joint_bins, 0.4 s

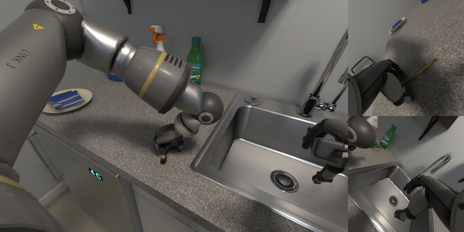R joints 123 44 -85 139 -123 88 -94, 540 -59 1062, 17 3 -98, 97 17 18, 51, tips 12 7 104, 20 71 105, 6 71 105, -8 34 55, -18 32 50. L joints -46 143 49 111 91 -96 171, 556 245 907, 0 0 -100, 23 -97 0, 10, tips 14 -23 90, 15 -55 91, 5 -37 62, -8 -34 55, -18 -33 50. Torso joints 178. Camera 256 45 1289, 70 42 -58, 52 -86 0

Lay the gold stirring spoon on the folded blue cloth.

128 128 128 128 128 128 128 162 128 128 128 128 128 128 128 128 128 128 128 128 128 128 128 128 128 128 128 128 128 128 24 128 126 127 128 130 128 128 128 128 128 128 128 128 128 128 128
